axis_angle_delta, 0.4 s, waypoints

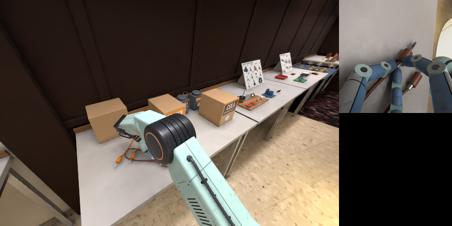R 474 31 15, -37 -59 -71, -92 16 35, 11, tips 0 -7 145, 19 11 147, -9 8 146. Base. Camera 63 174 564, 76 -34 -55, -41 -91 0

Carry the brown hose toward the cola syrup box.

position: -0.2 -0.1 2.4; rotation: 0.98 -0.18 0.02 0.8; gripper: 0.0; thumb: 0.0 0.3 -0.1; index: -0.9 -0.5 -0.3; middle: 0.6 -0.7 -0.4
base: 0.0 0.0 0.0
